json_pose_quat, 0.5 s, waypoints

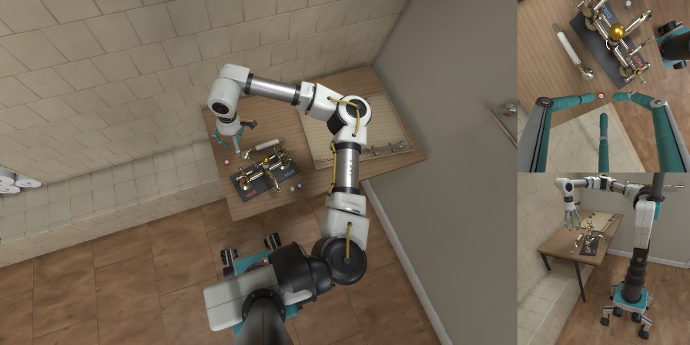R 529 -57 978, 1 0 -100, -57 82 -1, 38, tips 0 -26 199, 22 13 200, -22 13 199. Base. Camera 87 -22 1815, 34 -11 -93, -30 -95 0
{"arm": {"position": [0.529, -0.057, 0.978], "rotation": [0.005, -0.300, 0.954, -0.001], "gripper": 0.038, "thumb": [0.000, -0.026, 0.199], "index": [0.022, 0.013, 0.200], "middle": [-0.022, 0.013, 0.199]}, "base": [0.000, 0.000, 0.000]}

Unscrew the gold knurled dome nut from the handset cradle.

{"arm": {"position": [0.450, -0.164, 1.011], "rotation": [0.001, -0.108, 0.994, -0.002], "thumb": [0.000, -0.026, 0.200], "index": [0.022, 0.012, 0.200], "middle": [-0.022, 0.013, 0.200]}}
